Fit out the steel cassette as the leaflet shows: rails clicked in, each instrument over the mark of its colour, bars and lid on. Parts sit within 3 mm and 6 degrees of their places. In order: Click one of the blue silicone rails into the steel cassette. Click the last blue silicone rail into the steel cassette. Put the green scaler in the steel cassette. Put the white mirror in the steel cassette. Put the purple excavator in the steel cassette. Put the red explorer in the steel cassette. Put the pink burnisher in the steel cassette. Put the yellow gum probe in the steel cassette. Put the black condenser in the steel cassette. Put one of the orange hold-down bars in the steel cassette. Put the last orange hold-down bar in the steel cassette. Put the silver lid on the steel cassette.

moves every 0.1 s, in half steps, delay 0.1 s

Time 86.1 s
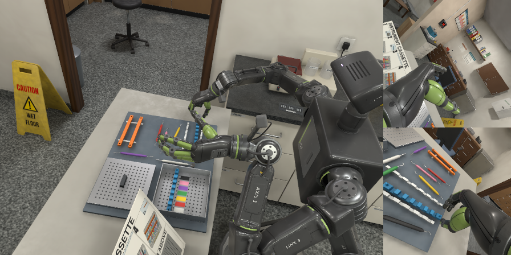C544 R529721501503600500400503509025t515527624i524567625m506567625r490540566l479539559e618681539 L504627382426497567567490573096t515512623i521394624m504394625r487393622l472396602e552687324

R498542501t500504499i500499499m500498499r500500499l501500500
R499544503t501509498i499496499m500496499r500500498l501500499
R503536501t500499501i500501501m500500501r500500501l500500501
R502524499t500505499i500497500m500498500r500500499l500500499
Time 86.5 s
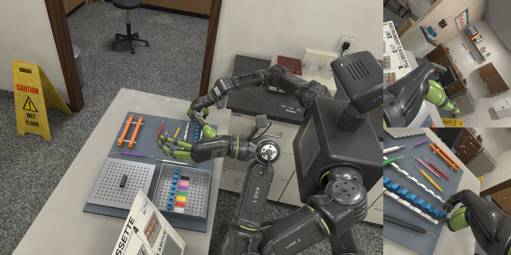C544 R529729502503600499400503509013t516535623i523564624m506563624r490540565l479539558e619683538 L504627382426497567567490573096t515512623i521394624m504394625r487393622l472396602e552687324

R501512497t499493502i501502501m500503501r500500501l500500501
R502508499500500500500t499492502
hold
Rt500495501
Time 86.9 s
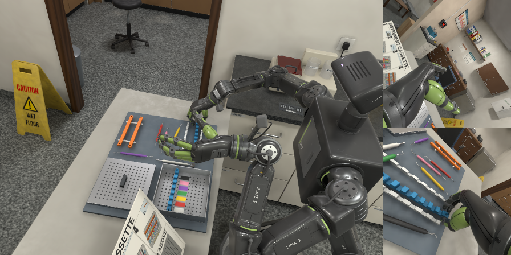C544 R528732502502600499400502509020t515530624i524565625m506565625r490540566l479539559e619684538 L504627382426497567567490573096t515512623i521394624m504394625r487393622l472396602e552687324

Rt500503500i500495500m500496500
Rt500504500
Rt500504500i500494500m500495500
Rt500504500i500494500m500495500
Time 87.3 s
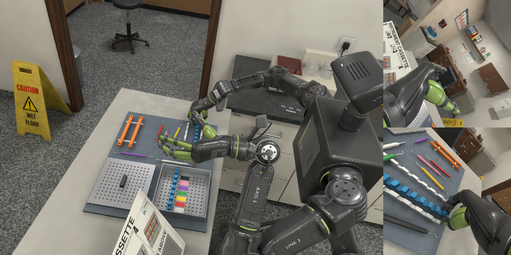C544 R529732502503600499400503509013t516533624i524561626m506561625r490540566l479539559e619684538 L504627382426497567567490573096t515512623i521394624m504394625r487393622l472396602e552687324

Rt499499500i500499500m500495500
Rt500503499i499498499m500499499
Rt501509497i499496498m500498498r500500498l500500498
Rt501515495i499493497m500496497r500500497
Rm500495498r500500497l501500497
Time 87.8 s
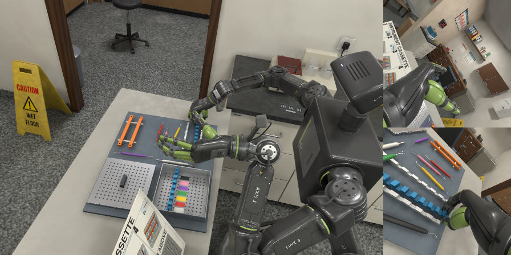C544 R529732502503600499400503509010t516534624i524559625m506560625r490540565l479539558e619684538 L504627382426497567567490573096t515512623i521394624m504394625r487393622l472396602e552687324

Rr500500497
Ri498493498r500500497l501501498
R499496498m499494498r500500497l500500498
R496496500500502500500r500500497l500500498
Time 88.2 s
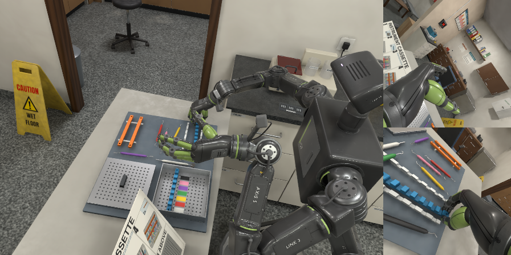C544 R529732502503600499400503509009t515535624i524559625m507560625r490540561l479540555e619684538 L504627382426497567567490573096t515512623i521394624m504394625r487393622l472396602e552687324

R494496501500504500500
R493496499500506500500r500501497l500501498
R493498499501506502500
R496498500501504502500
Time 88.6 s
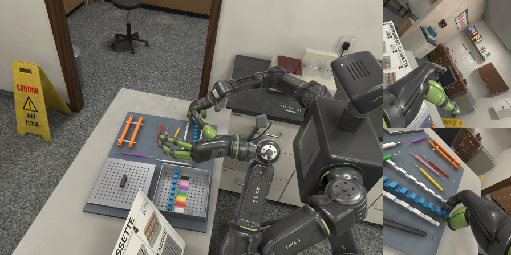C544 R527732502503600499401503512009t515535624i524559625m506560625r490541558l479540553e618685537 L504627382426497567567490573096t515512623i521394624m504394625r487393622l472396602e552687324

R499498498500502500500t502513496m500494497r499501499l500501499
hold
hold
Rr500502499
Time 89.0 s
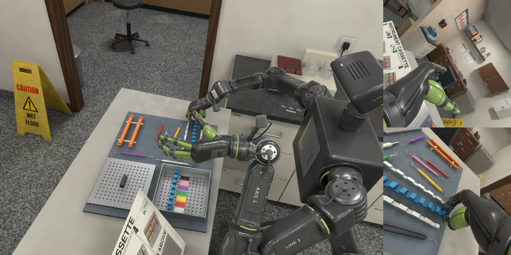C544 R526732502502600499401502514009t515535624i524559625m506560625r490543556l478542552e617686537 L504627382426497567567490573096t515512623i521394624m504394625r487393622l472396602e552687324

hold
hold
R502496499
R503496501
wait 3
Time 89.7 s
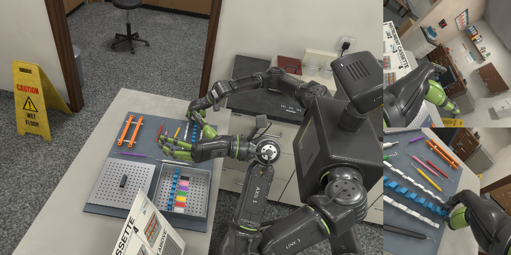C544 R526732502502600499401502514010t515535624i524559625m507560625r490543556l478542551e617685537 L504627382426497567567490573096t515512623i521394624m504394625r487393622l472396602e552687324

Rt501506498i500497499m500497499
R502496499t499500500i500499500m500499500
Rt500498500i500502500m500502500
Rt500496500i500504500m500504500
R501496497t500494500i500508500m500507500r500499502l500499502
Ri500506500m500505500r500496504l500498504
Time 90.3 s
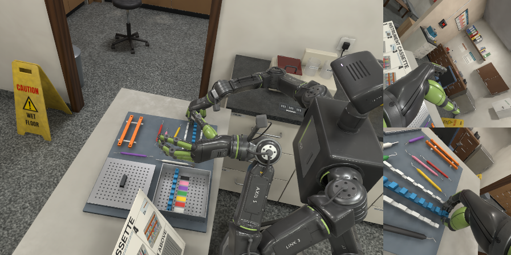C544 R526731502502600499401502514019t515530624i524564625m507564625r490543556l478541552e617685537 L504627382426497567567490573096t515512623i521394624m504394625r487393622l472396602e552687324

Rr500499504l500499503
Rr500499503l501498503
R502496499l501498503
R502492499r500500502l501499503
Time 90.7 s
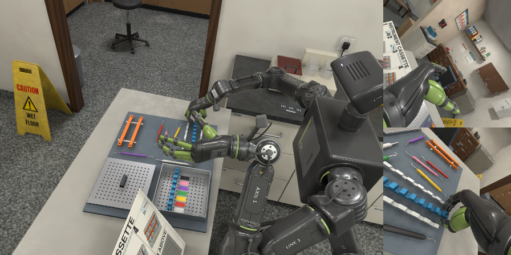C544 R526731502502600499401502514025t514527624i524567625m507567625r490541561l479538556e617685537 L504627382426497567567490573096t515512623i521394624m504394625r487393622l472396602e552687324

R502484499r500500502
R504472498r500500502
R502462490r500500502l500500501
R499452478r500500502
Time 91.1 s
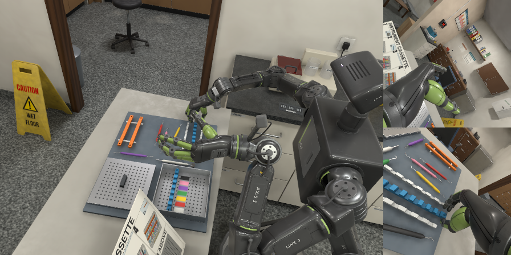C544 R526726502502600499401502514025t514527624i524567625m507567625r490541563l479538558e617684537 L504627382426497567567490573096t515512623i521394624m504394625r487393622l472396602e552687324

R499456457500496500500r500500502l500501501
R497472432500494500500r500500502
R495488424500494500500
R497494432500496500500e458512479
